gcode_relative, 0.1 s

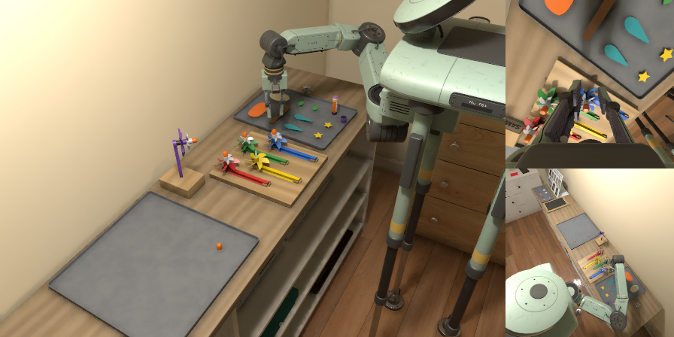R 614 6 131, 0 1 -100, -83 -56 0, 28. Base. Camera -97 1178 1041, 44 -62 -65, -84 -54 -5

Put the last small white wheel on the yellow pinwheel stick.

G91 G1 X3.9 Y-22.4 Z-1.3 A-0.1 B-0.1 C-1.9 S28.3
